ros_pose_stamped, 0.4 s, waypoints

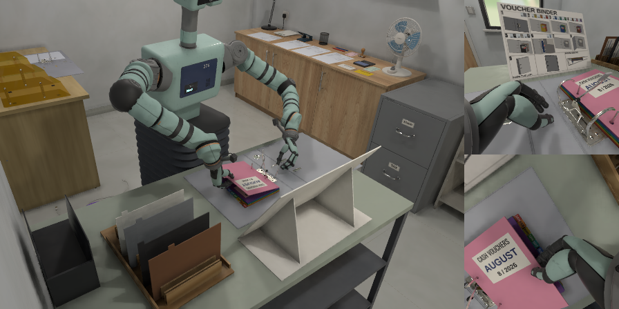R 441 -149 852, 1 86 -52, -1 -52 -86, 5, tips 12 30 104, 16 47 105, 4 48 105. L 490 80 836, -11 -70 -71, -99 16 0, 13, tips 13 -26 105, 18 -52 105, 4 -53 105. Base. Camera 1146 -902 1601, -58 62 -53, 72 70 3
right_pose: {position: {x: 0.4408, y: -0.1493, z: 0.8520}, orientation: {x: -0.871, y: 0.006, z: -0.001, w: 0.492}}
right_gripper: {position: 0.0049}
right_thumb: {thumb_x: 0.0120, thumb_y: 0.0299, thumb_z: 0.1042}
right_index: {index_x: 0.0161, index_y: 0.0473, index_z: 0.1048}
right_middle: {middle_x: 0.0039, middle_y: 0.0475, middle_z: 0.1046}
left_pose: {position: {x: 0.4903, y: 0.0800, z: 0.8357}, orientation: {x: 0.599, y: -0.703, z: 0.249, w: 0.291}}
left_gripper: {position: 0.0134}
left_thumb: {thumb_x: 0.0128, thumb_y: -0.0263, thumb_z: 0.1048}
left_index: {index_x: 0.0177, index_y: -0.0522, index_z: 0.1055}
left_middle: {middle_x: 0.0035, middle_y: -0.0526, middle_z: 0.1050}
base: {forward: 0.0000, left: 0.0000, turn_left: 0.000}

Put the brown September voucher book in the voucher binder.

right_pose: {position: {x: 0.4440, y: -0.1766, z: 0.8688}, orientation: {x: -0.889, y: -0.085, z: 0.037, w: 0.449}}
right_gripper: {position: 0.0139}
right_thumb: {thumb_x: 0.0130, thumb_y: 0.0261, thumb_z: 0.1042}
right_index: {index_x: 0.0166, index_y: 0.0528, index_z: 0.1048}
right_middle: {middle_x: 0.0039, middle_y: 0.0516, middle_z: 0.1046}
left_pose: {position: {x: 0.4900, y: 0.0794, z: 0.8360}, orientation: {x: 0.599, y: -0.704, z: 0.249, w: 0.290}}
left_gripper: {position: 0.0139}
left_thumb: {thumb_x: 0.0124, thumb_y: -0.0259, thumb_z: 0.1052}
left_index: {index_x: 0.0177, index_y: -0.0524, index_z: 0.1055}
left_middle: {middle_x: 0.0036, middle_y: -0.0527, middle_z: 0.1054}
